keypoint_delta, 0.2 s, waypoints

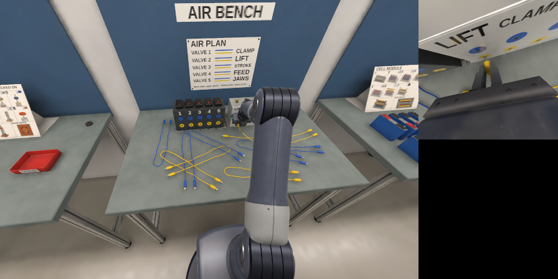R 176 601 709, -5 86 50, 99 0 10, 13. Base. Camera 657, 0 72 69, 100 0 0

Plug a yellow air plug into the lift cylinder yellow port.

R500500505511499503487499500 B500500500
